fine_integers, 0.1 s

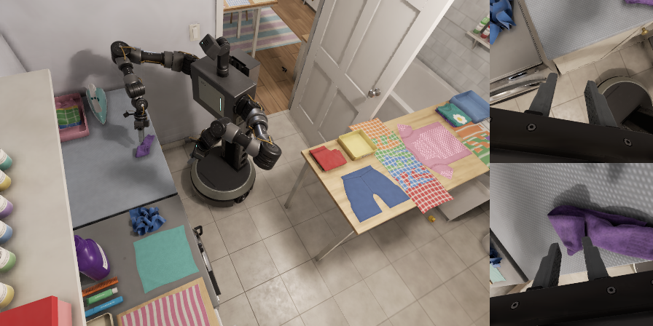R 530 -163 925, 38 34 -86, -58 -64 -51, 29. L 466 220 1070, 36 -35 -87, -80 -59 -9, 38. Base. Camera 924 897 2238, -45 -34 -83, -70 71 9
52995,-16264,92464,-24646,9654,-3209,2933,46558,21973,106996,25675,-13323,7412,3821,0,0,0

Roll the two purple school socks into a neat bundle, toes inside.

54037,-15407,92846,-26386,9447,-2530,2933,46564,22003,107003,25666,-13321,7414,3821,0,1,-4
